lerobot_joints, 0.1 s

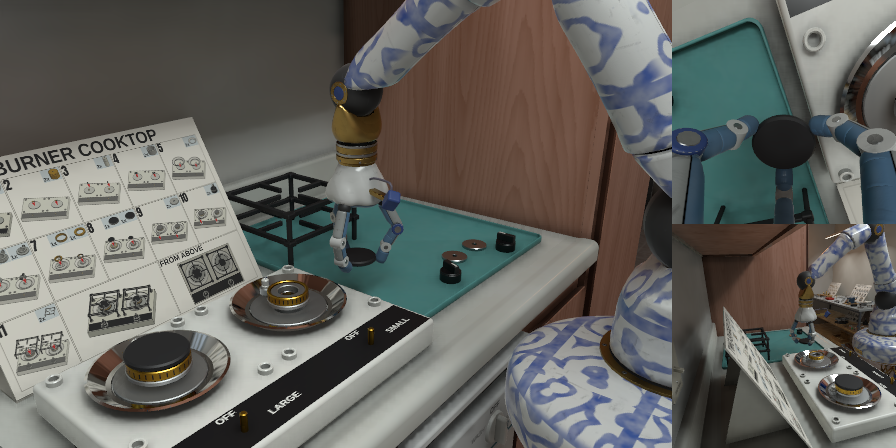R joints -20 26 -19 107 10 49 -44, 500 36 83, 1 -1 -100, 76 65 0, 54, tips 0 -35 146, 30 17 146, -31 18 146. Torso joints 582. Base. Camera -45 715 472, 61 -71 -36, -76 -65 -2
{"j1.pos": -20.2, "j2.pos": 25.6, "j3.pos": -19.0, "j4.pos": 106.5, "j5.pos": 9.9, "j6.pos": 49.3, "j7.pos": -44.0, "grip.pos": 38, "thumb_x.pos": 0.0, "thumb_y.pos": -34.8, "thumb_z.pos": 146.4, "index_x.pos": 29.9, "index_y.pos": 17.0, "index_z.pos": 146.1, "middle_x.pos": -31.3, "middle_y.pos": 18.3, "middle_z.pos": 146.4, "t1.pos": 582.1, "forward.pos": 0.0, "left.pos": 0.0, "turn_left.pos": 0.0}

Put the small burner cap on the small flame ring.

{"j1.pos": -27.1, "j2.pos": 26.3, "j3.pos": -20.2, "j4.pos": 102.6, "j5.pos": 10.7, "j6.pos": 53.1, "j7.pos": -35.1, "grip.pos": 28, "thumb_x.pos": 0.0, "thumb_y.pos": -27.4, "thumb_z.pos": 143.9, "index_x.pos": 22.7, "index_y.pos": 12.5, "index_z.pos": 144.1, "middle_x.pos": -22.5, "middle_y.pos": 12.6, "middle_z.pos": 143.9, "t1.pos": 581.6, "forward.pos": -0.1, "left.pos": -0.2, "turn_left.pos": 0.0}
